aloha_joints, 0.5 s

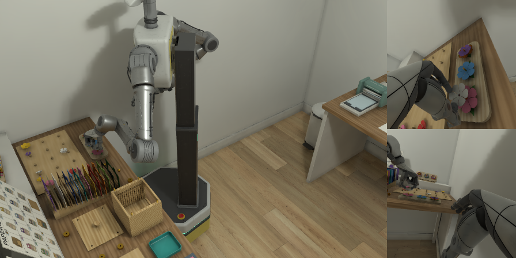R joints -55 37 -25 134 106 -5 -76, 161 -140 58, 32 54 -78, 87 16 47, 104, tips 9 -10 133, 25 112 135, 6 113 135, -11 113 131. L joints -9 52 -51 131 -8 -57 40, 364 237 51, 7 12 -99, -89 46 -1, 12, tips 16 -31 122, 18 -72 124, 7 -47 75, -11 -45 66. Torso joints 868. Base. Camera -226 1709 1349, 3 -79 -62, -100 -4 0
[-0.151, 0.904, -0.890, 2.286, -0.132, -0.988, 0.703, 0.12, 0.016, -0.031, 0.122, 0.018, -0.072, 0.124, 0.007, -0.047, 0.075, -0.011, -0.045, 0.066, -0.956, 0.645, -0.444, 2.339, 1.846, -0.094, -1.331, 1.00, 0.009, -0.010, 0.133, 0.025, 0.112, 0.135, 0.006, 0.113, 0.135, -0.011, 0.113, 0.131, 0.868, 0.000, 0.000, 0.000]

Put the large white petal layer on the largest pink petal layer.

[-0.152, 0.919, -0.893, 2.268, -0.120, -0.939, 0.690, 0.00, 0.016, -0.034, 0.122, 0.018, -0.068, 0.123, 0.007, -0.047, 0.075, -0.011, -0.045, 0.066, -0.956, 0.645, -0.445, 2.339, 1.846, -0.094, -1.331, 1.00, 0.009, -0.010, 0.133, 0.025, 0.112, 0.135, 0.007, 0.113, 0.135, -0.011, 0.113, 0.131, 0.868, 0.000, 0.000, 0.000]
